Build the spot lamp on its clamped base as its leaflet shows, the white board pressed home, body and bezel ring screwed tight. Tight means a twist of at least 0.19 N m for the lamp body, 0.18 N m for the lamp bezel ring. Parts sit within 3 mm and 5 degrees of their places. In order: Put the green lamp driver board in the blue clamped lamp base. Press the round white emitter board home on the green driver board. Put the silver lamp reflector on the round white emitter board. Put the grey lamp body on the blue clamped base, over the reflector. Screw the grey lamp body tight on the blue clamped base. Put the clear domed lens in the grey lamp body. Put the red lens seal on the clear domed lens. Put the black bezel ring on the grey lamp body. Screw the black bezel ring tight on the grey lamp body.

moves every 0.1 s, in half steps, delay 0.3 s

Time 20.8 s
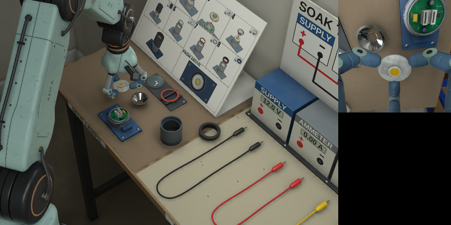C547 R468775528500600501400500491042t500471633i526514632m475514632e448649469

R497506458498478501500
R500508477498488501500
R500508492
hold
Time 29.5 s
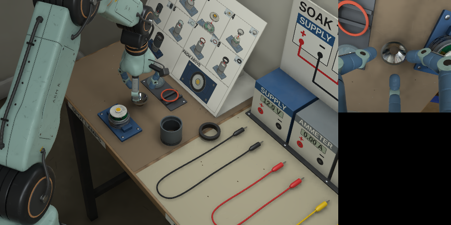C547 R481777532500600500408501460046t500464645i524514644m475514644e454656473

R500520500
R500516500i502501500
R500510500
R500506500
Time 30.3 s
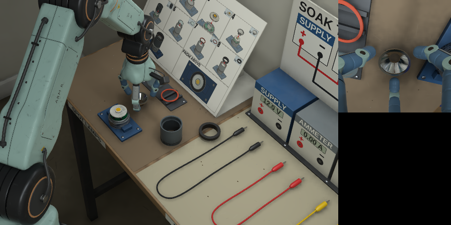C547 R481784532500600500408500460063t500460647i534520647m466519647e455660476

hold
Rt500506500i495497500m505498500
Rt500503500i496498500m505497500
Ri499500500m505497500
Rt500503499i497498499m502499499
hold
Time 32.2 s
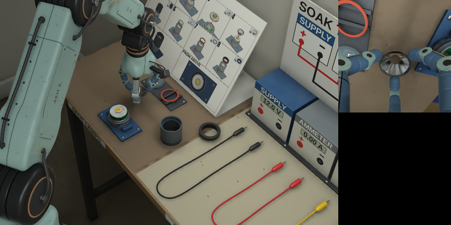C547 R481778532500600500408500460047t500470647i527516646m471517647e454656473

R477442464
R467460447
R460486437
R460508437
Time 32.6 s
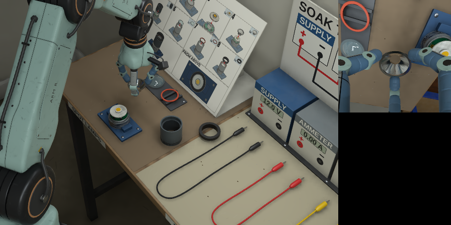C547 R479766529500600501408500460047t500470647i527516646m471517647e450647466

R468518450
R480518467
R488514482
R496510493
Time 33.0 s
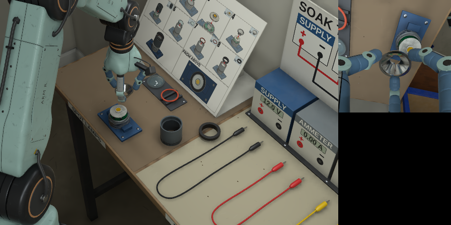C547 R471764516500600501408500460047t500470647i527516646m471517647e446640458

R498506499
hold
hold
hold
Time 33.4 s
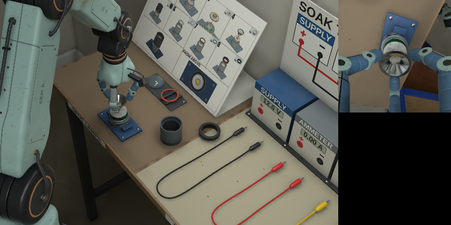C547 R468767512500600500408500460047t500470647i527516646m471517647e446640458

R502504501
R502510501
R500512500
R500512500
R500510500
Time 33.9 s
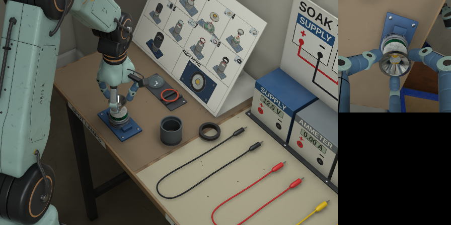C547 R468768512500600500408500460047t500470647i527516646m471517647e446641459

R500510500
R498508499
R498506499
R500504500
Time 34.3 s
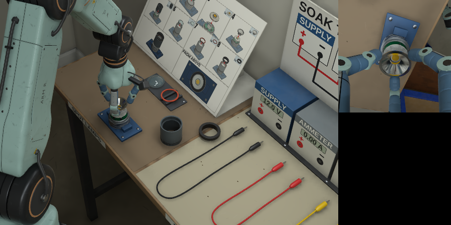C547 R469770512500600500408500460047t500470647i527516646m471517647e446642460

R500504500
hold
hold
hold
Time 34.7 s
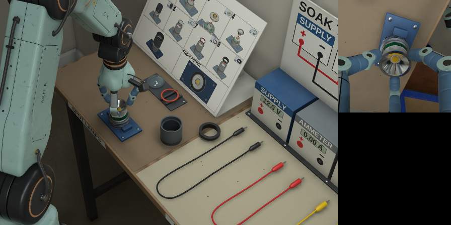C547 R468772512500600500408500460047t500470647i527516646m471517647e447643461

Rt500501500i499500500m501500500
Rt500501500i499500500m501500500
Rt500498500i502501500m498501500
Rt500495500i504502500m496502500
Rt500487500i510505500m490505500
Rt500485500i512507500m490506500
Rt500489500i509505500m493504500
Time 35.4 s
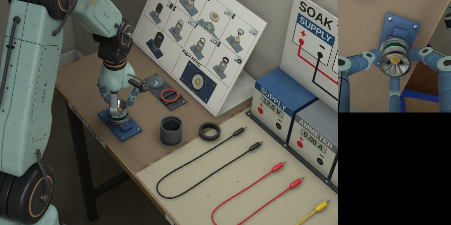C547 R468772512500600500408500460051t500468647i528517647m469518647e447643461

hold
hold
hold
hold
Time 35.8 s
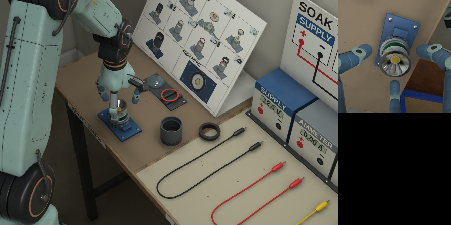C547 R468772512500600500408500460076t500454647i539523647m460523647e447643461

hold
R500492500500502500500
R500482500500508500500
R514474496500514500500
R539472488500520500500
R569476476500522500500
R597484465500524500500
